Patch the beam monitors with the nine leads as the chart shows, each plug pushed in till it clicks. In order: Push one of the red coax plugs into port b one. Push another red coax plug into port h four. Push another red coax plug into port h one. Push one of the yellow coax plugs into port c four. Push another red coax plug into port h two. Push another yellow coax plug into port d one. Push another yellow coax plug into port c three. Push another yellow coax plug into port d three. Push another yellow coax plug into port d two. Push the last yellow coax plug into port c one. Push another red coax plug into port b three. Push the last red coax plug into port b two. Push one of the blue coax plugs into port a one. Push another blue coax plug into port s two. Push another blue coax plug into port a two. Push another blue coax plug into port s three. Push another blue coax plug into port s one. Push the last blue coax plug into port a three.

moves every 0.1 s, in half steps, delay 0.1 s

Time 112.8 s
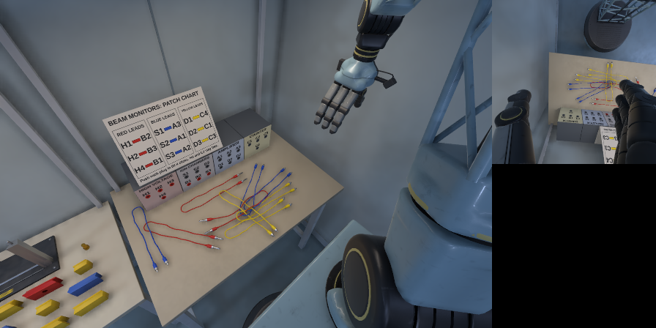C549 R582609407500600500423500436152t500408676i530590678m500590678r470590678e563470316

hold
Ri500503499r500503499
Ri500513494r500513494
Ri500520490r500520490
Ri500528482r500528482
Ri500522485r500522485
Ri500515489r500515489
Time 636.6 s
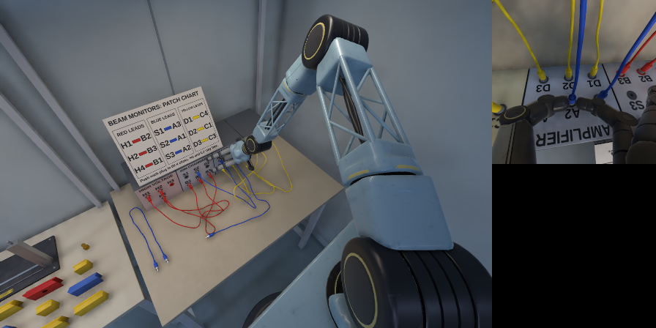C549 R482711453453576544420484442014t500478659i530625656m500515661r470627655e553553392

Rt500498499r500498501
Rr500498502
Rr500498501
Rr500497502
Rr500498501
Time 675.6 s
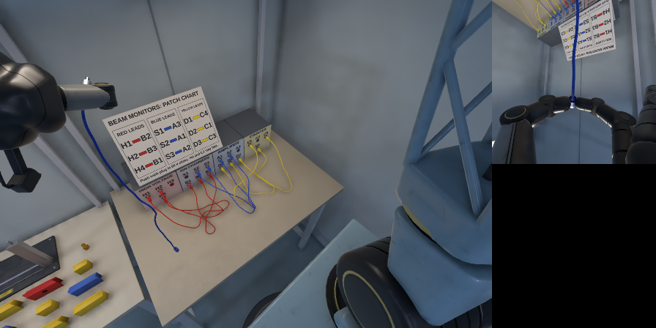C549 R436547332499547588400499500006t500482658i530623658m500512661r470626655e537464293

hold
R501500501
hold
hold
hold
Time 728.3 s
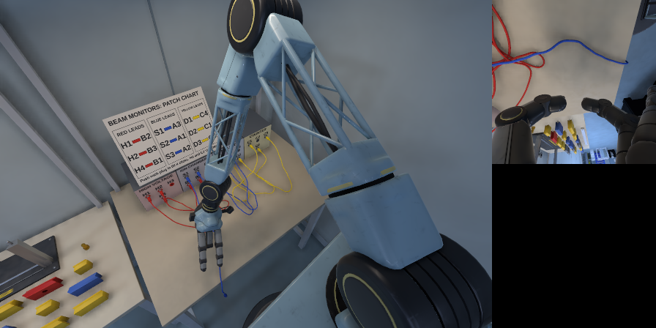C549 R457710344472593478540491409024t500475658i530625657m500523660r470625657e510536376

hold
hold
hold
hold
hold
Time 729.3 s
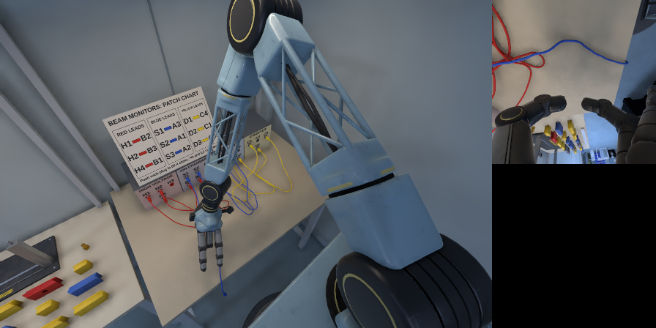C549 R457710344472593478540491409024t500475658i530625657m500523660r470625657e510536376

hold
hold
hold
hold
hold
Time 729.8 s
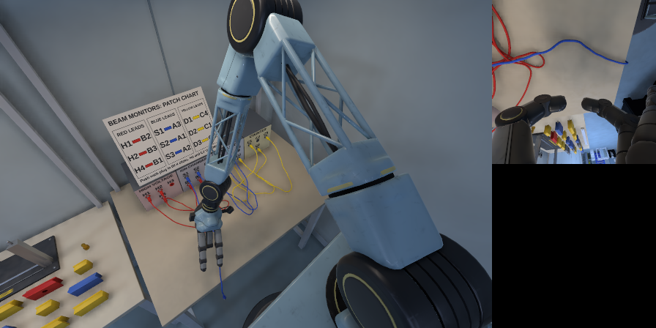C549 R457710344472593478540491409024t500475658i530625657m500523660r470625657e510536376

R500494500501512499500
R501488499501528499500t500504499m500496500
R500482494501548499500t500504498i500498502m500494498r500498502
R501478493501564499500t500501499i500500501m500499500r500501500
R504478493501576499500m500499500e442464445
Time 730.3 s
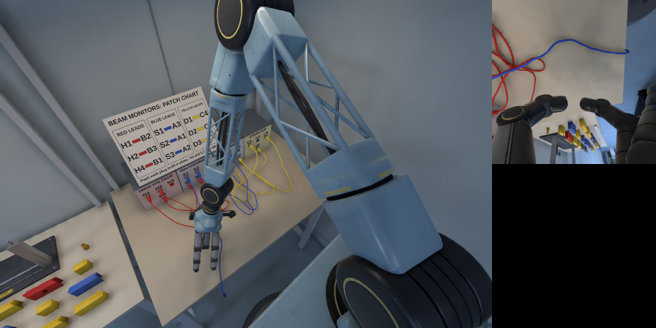C549 R457706343467594490504491400018t500478657i530625657m500519659r470625657e502530369

R507480490501580499500t500505498i500497503m500491496r500497502e445472448
R510484487500582497500t500500501i500499500m500499501r500499500e443480449
R510486484500582497500t500501500m500498500r500501499e440484449
R511490483500582497500t500500501i500503497m500504502r500503497e443490452
R510494484500580497500i500503497m500503501r500503497e447494454
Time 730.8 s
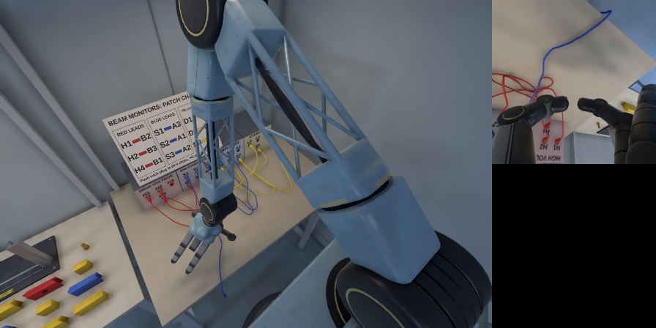C549 R460703341469594511442491419014t500479657i530620661m500516659r470620661e489525357

R510496484500580497500i500503497r500505496e452498458
R508496486499582496500i500503497r500505496e456498459
R508498486499582496500i500503497e459498462
R508500486499582499500i500503497r500504496
R507500484499580499500r500502498
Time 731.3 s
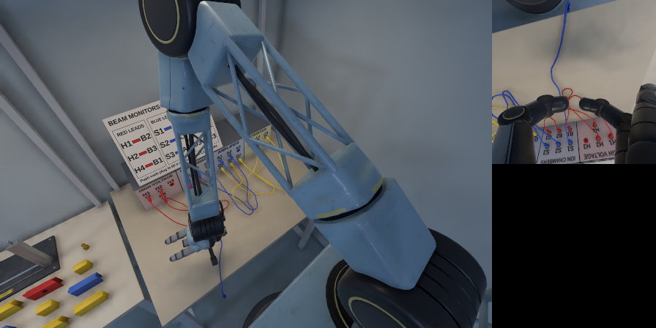C549 R463702338485595527403491478016t500480658i530618663m500519660r470624658e479525349

R506500486499580499500i500503497e472498469
R506500489499580499500i500504497e480500480
R507502490497582500500
R507502490497582500500
R507504490497582500500i500505496
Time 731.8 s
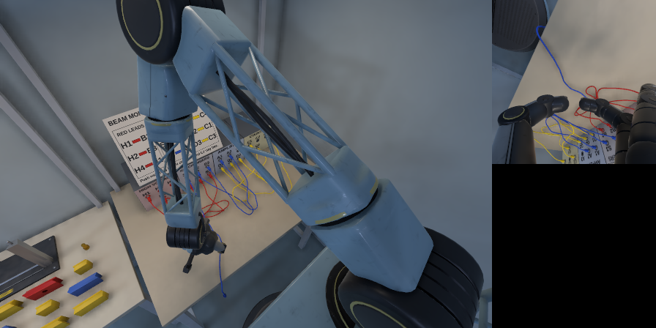C549 R465702334508596528416491554016t500480658i530620661m500519660r470625657e475525344

R506504489497580500500i500505496e504510513
R507506490497580500500i500504496
R510508493497580500500
R510510493497580503500i500503497
R507510493497580503500i500503497
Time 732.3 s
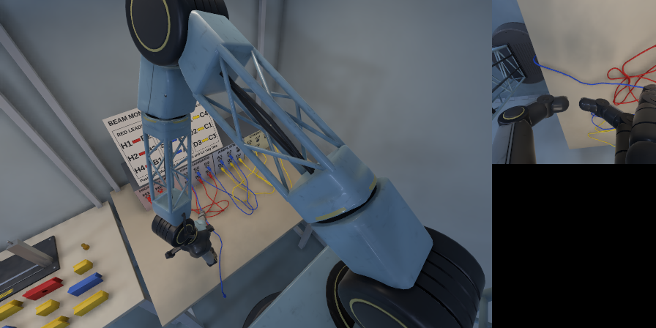C549 R467704331522596514473492596016t500480658i530621660m500519660r470625657e477528349

R508510494499582501500
R510510496499582501500
R508512494500580503500
R507512493500580503500i500503497
R510514493500580503500
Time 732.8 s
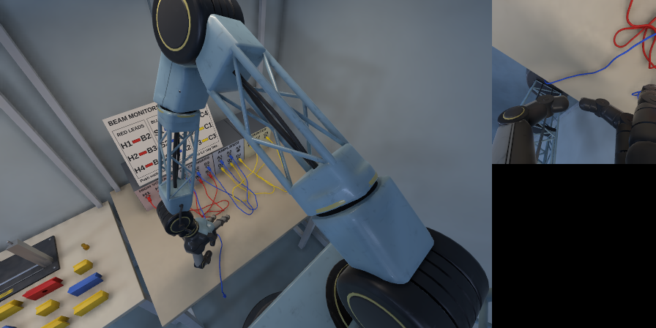C549 R469707330525597499537492593016t500480658i530620661m500519660r470625657e483531357

R510514493500582503500e521508521
R510516493500580503500i500503497e516504515
R510518493500580503500e510504510
R510518493500578503500i500503497e504504504
R511518494501570501500i500503497
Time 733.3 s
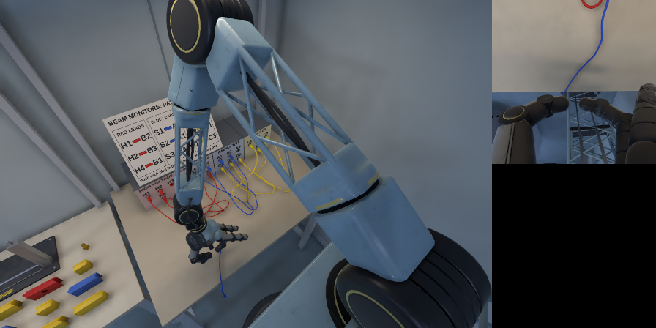C549 R471711328515597483592493539016t500480658i530618663m500519660r470625657e486533360

R510516493501558501500i500503497
R507514493501542501500i500503497
R504512496500528500500
R503506500500514500500i500505496
Ri500506495
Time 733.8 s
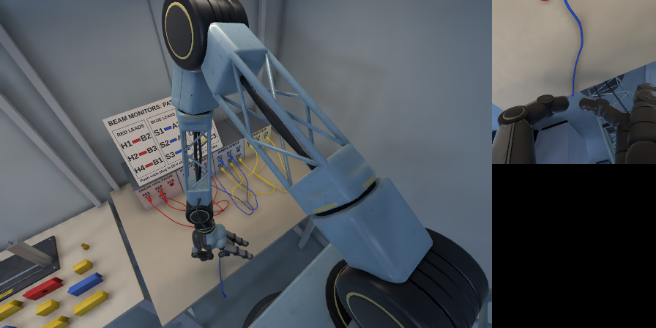C549 R472714327510598480599493512016t500480658i530616665m500519660r470625657e484534359

R500498500
Ri500505496
Ri500505496
Ri500505496
Ri500503497
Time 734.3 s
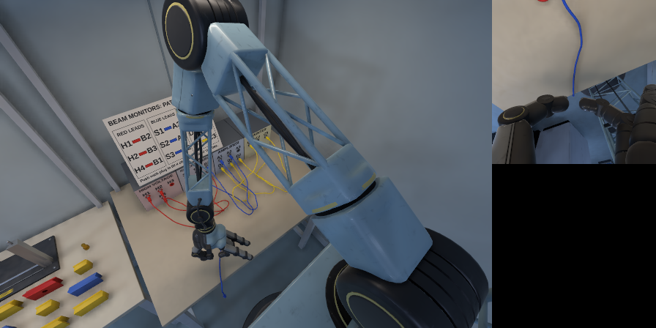C549 R472714327509598480599493512016t500480658i530622659m500519660r470625657e484534359

hold
hold
R507504484501498499500
R514512472504498496500
R513534470508496494500
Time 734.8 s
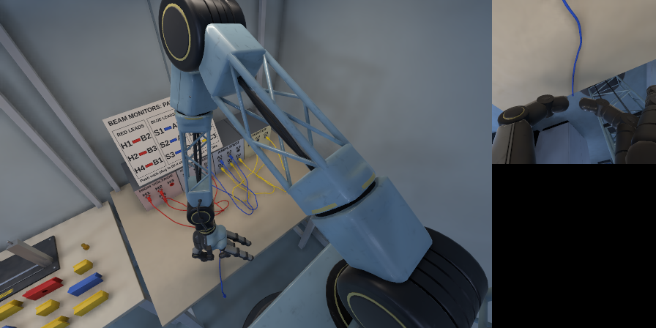C549 R474715324511598481599492513016t500480658i530624657m500519660r470625657e479534355

R507556482510494493500
R504570490511494491500
R504574496
R500570497
R501554501
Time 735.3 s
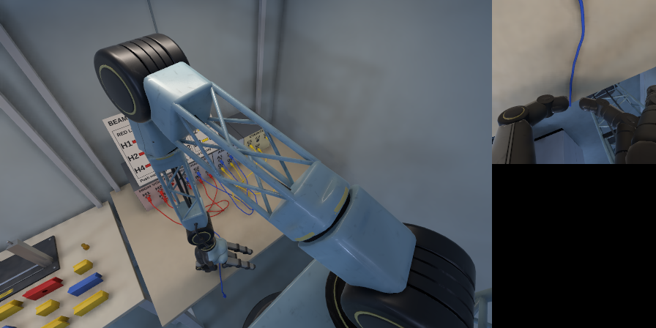C549 R475733321516598487598486515016t500480658i530624657m500519660r470625657e458549340

R499534504
R499516501
hold
Rt500499501
hold
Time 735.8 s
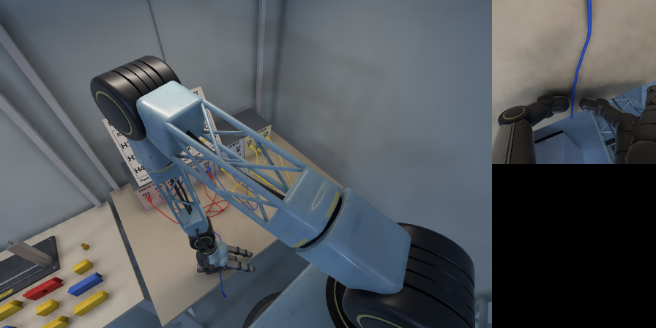C549 R475736322515598488598486515015t500480657i530624657m500519660r470625657e455553338

Rt500498502
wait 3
Rt500497502
Rt500497503
hold
hold
Rt500501501m500498500
Rt500504501m500495500
hold
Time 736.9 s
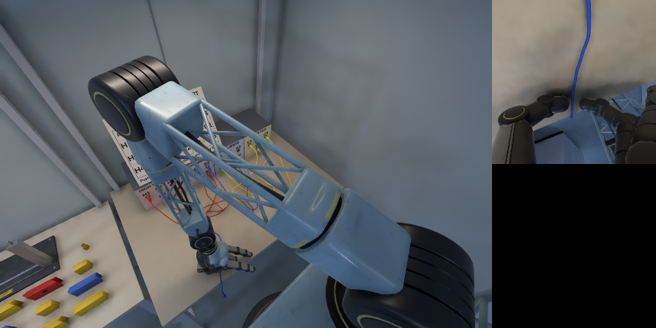C549 R475736322515598488598487515014t500481657i530624657m500518660r470625657e455553337

Rt500504501m500495500
R503500500t500503501m500495500
Rt500503500m500495500
Rt500503500m500495500
Rt500504500m500495500
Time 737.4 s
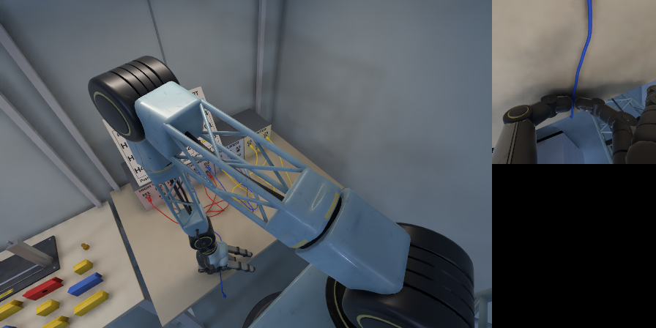C549 R475736321516598488598486515000t500487658i530624657m500509660r470625657e455553338

R500502500m500495500
Rt500504500m500494500
Rt500501499m500497498
Rt500508495i500496504m500486491r500495504
Rt500514491i500493506m500478484r500493506
Rt500517489i500493506m500473480r500493506
R500500500t500516490i500492506m500474481r500492506
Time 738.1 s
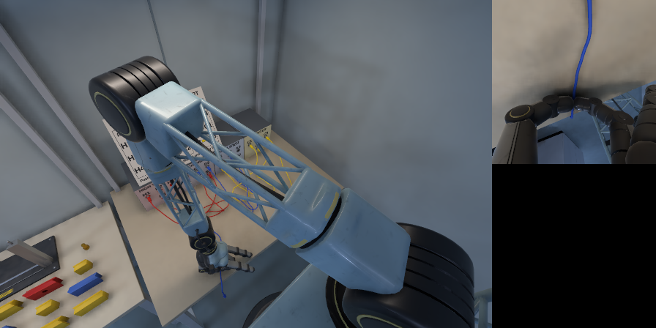C549 R475736321515598488598486515000t500488657i530620661m500508660r470620661e455553338

Ri500492506r500492506
R500502500i500492506r500492506
Rt500514491i500492505m500476483r500492505
Ri500492505r500492505
Rt500516489i500493504m500474481r500492505
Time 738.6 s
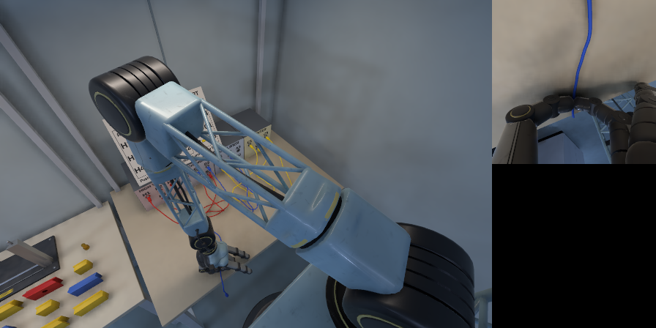C549 R475736322515598488598486515000t500489658i530608670m500508661r470608669e455553338

Ri500492504r500492505
R500502500r500493504
Ri500494503r500496502
Ri500493503
Rr500498500
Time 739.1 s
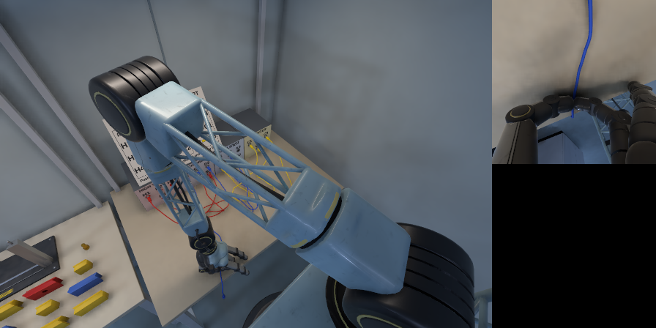C549 R475736322516598488598486515000t500489658i530602673m500508661r470599675e455553338

Ri500493503
Rr500497501
Rr500497501
Rr500498501
hold
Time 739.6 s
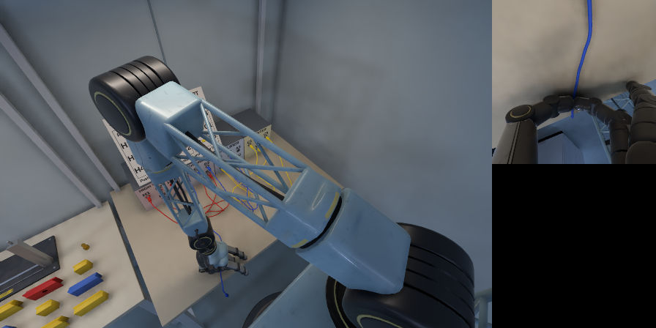C549 R475736322516598488598486515000t500489658i530599674m500508661r470595676e455553338

hold
hold
hold
hold
R500486500
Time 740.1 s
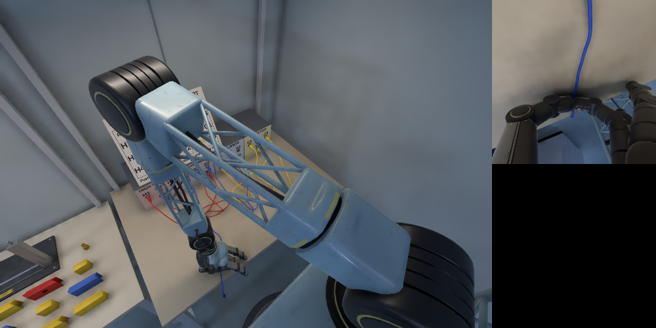C549 R475736322516598488598485515000t500489658i530599674m500508661r470595676e455553338

R499470499
R497448500500502500500
R496434499500506500500t500515490m500476483r500499500
R496422501500508500500t500512492i500497502m500480487r500497501
R497418500499510501500t500511493i500498501m500482488r500498501
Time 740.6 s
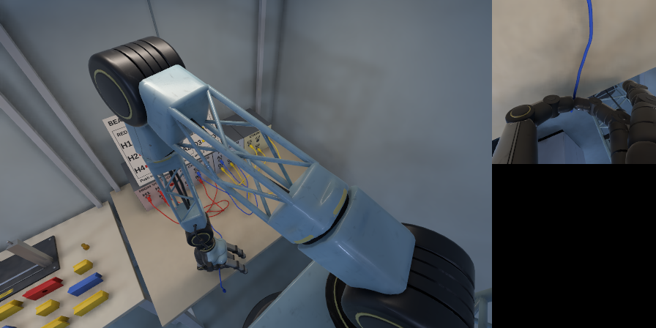C549 R474725321515598488598486513000t500488658i530595676m500508661r470594676e462540340

R493416501499512501500t500513492m500479486
R493418501499514499500t500514491i500501500m500477484r500501500
R490420501499514499500t500516489m500475482e572430526
R490420501499514499500m500474480e572432518
R486420500499516499500e574436517
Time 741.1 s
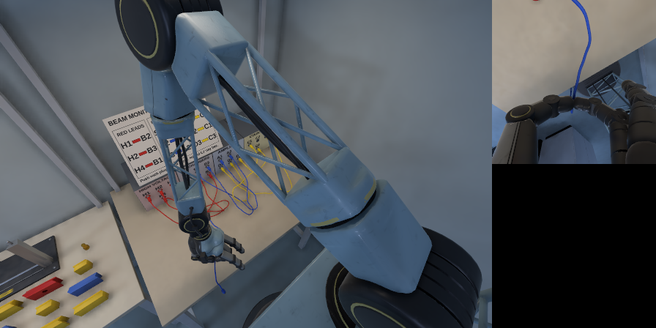C549 R472702322514598487599486500000t500488658i530594677m500507661r470594677e479520345

R482422502499516499500t500517489m500474481r500501500
R469426506499518501500i500500499
R453432510499518501500t500518487m500473479
R436422516499518501500t500518487m500474479
R431460513497518500500m500474481
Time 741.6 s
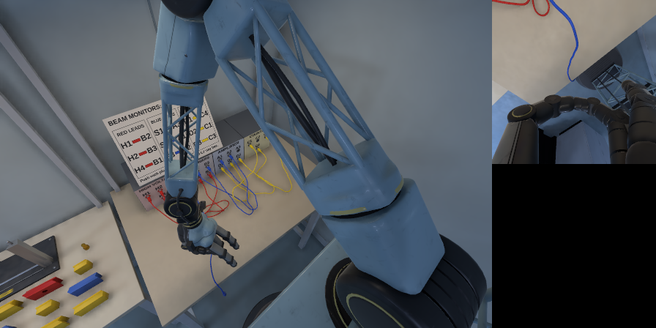C549 R464685323512598485598486487000t500490658i530594676m500505660r470595677e495507346

R424484515497518500500e510518524
R419498516499520499500t500503498i500504499m500497497r500503498e499530530
R420498524500520500500t500503499i500513494m500498498r500513493e497530528
R427510526499520501500t500506497i500517491m500493495r500517490e493542535
R434528533500520503500t500514491i500510494m500479485r500511494e487552535
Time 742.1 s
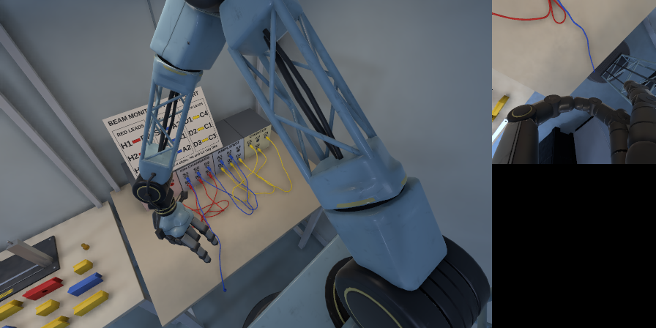C549 R445681327509598482595486471000t500490659i530602673m500508661r470602673e495514353

R449542540501520501500i500501499m500478485r500501500e485552530
R485554541501518501500i500495503m500480487r500495503e489544526
R519558541501518501500t500512492i500494503e497538525
R544556538500520503500e507526524
R555552535500520503500i500497502r500498501
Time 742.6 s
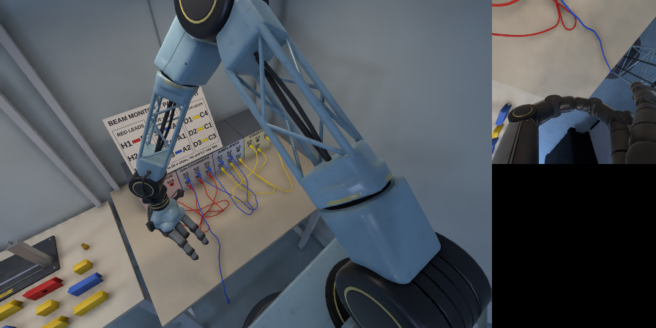C549 R440693337506598481588486455000t500491658i530604672m500508660r470604672e493525360

R560550531500518500500i500499501r500498501
R558550529500516500500
R560550531500516500500
R561550529501516501500
R560548528503516500500
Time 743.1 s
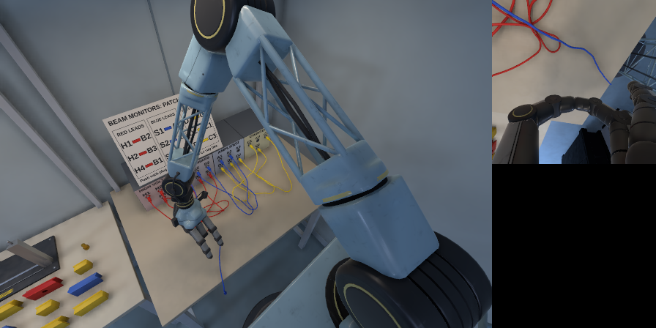C549 R454706345503598480580486442000t500491658i530602673m500508660r470602673e497532367

R558548529501516499500
R561548529500514500500
R564546529500512500500
R565544528500512500500
R562544528501510499500
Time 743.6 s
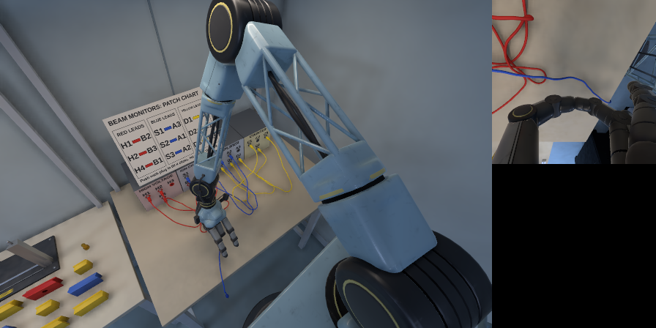C549 R471719353500598480572486432000t500491658i530602673m500508660r470602673e502540374

R555540527500508500500
R547534524
R535524518
R524518513
R511508506503502500500
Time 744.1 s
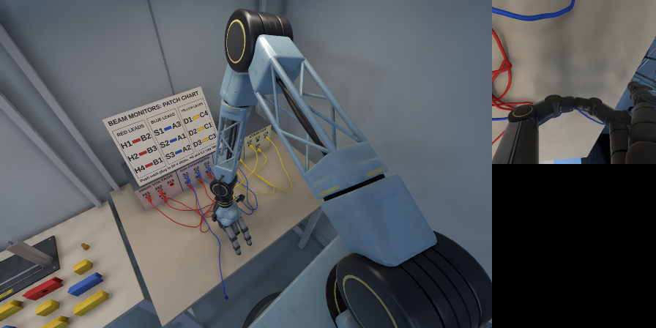C549 R482727358499598480569486429000t500491658i530602673m500508660r470602673e508547380

hold
R500500500
hold
hold
hold
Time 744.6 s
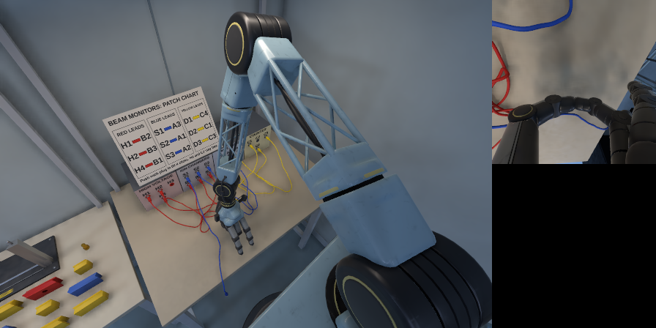C549 R483728359499598481568487428000t500491658i530602673m500508660r470602673e507547379

hold
hold
hold
hold
hold
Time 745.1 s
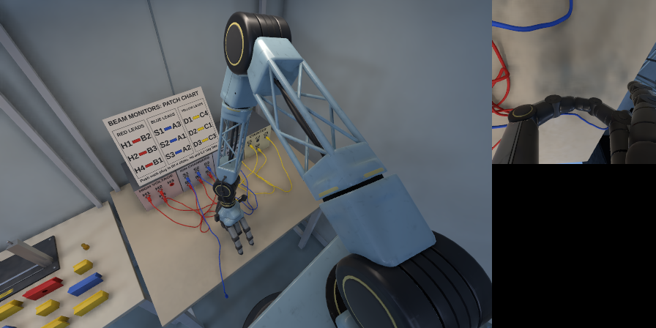C549 R483728359499598481568487428000t500491658i530602673m500508660r470602673e507547379

hold
hold
hold
hold
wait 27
R500478500500494500500e507480496
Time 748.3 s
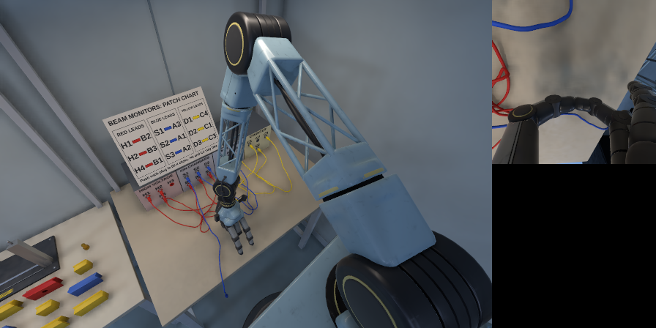C549 R483728359499598481568487428000t500491658i530602673m500508660r470602673e507547379

R497452500499486501500t500507494i500505497m500486490r500504497e521456493
R497412497500468503500t500497498i500515491m500499496r500514491e544424487
R500388486499452504500t500489500i500516489m500509499r500516489e558408481
R491390455497438506500t500489500i500516489m500511500r500515490
R483416418496430507500t500491501i500506495r500510492
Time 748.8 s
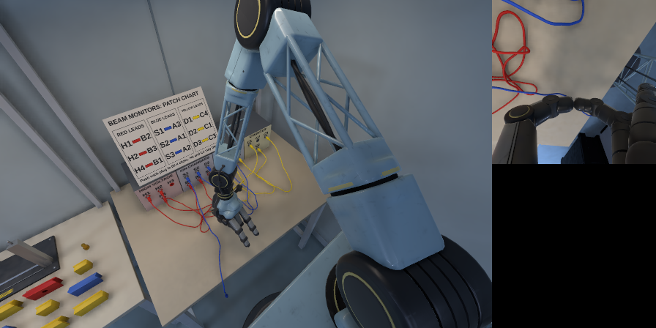C549 R482707355502598481588489453007t500484657i530617664m500514659r470618663e515529374

R471468390496426507500i500509492r500507494
R464512383494430506500i500505496
R468548396494442503500i500505496
R477560421496456501500
R487554448497472503500
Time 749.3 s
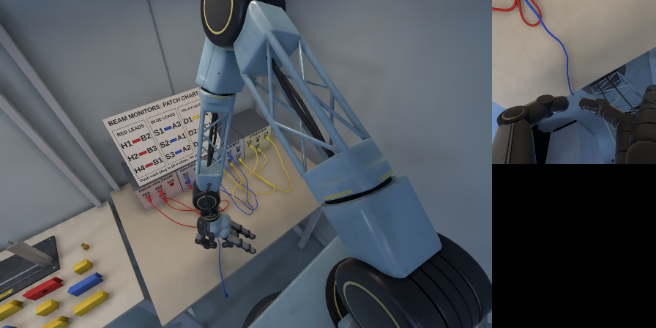C549 R475710330509598480599492507017t500479658i530624658m500519660r470624657e495531365

R493538468499484501500
R499520484i500502498e463514480
R500508494500498500500
hold
hold
